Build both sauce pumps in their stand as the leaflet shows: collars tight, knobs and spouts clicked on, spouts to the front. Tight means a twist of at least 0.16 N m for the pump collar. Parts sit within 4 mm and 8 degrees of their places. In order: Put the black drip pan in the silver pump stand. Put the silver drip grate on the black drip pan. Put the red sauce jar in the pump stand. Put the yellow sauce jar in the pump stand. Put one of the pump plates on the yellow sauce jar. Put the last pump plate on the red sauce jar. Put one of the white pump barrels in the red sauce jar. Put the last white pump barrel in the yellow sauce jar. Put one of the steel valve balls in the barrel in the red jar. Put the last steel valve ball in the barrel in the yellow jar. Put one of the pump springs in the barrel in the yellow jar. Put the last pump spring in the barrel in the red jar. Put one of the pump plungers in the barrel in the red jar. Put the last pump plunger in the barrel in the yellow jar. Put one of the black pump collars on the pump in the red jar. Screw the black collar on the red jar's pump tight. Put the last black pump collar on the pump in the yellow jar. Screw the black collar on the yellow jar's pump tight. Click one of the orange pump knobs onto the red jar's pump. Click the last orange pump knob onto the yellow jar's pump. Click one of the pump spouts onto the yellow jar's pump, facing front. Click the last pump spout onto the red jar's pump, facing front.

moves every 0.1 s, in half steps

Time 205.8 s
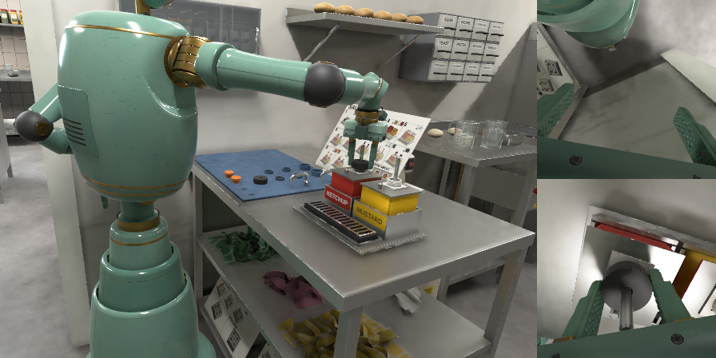C519 R568575502500600501585500447049e525514443 L364645565499600502402499518110e331557509

R500502500500608500500
R500502500500610500500e502492502
R500502500500610500500
R500502502500610500500
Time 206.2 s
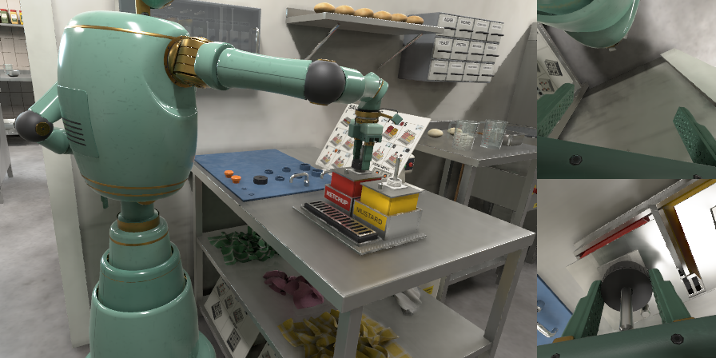C519 R568575502501600500512500401049e526512444 L364645565499600502402499518110e331557509

R500502500502610500500
R498502500502610500500
R498502500500610500500
R498502502500610500500
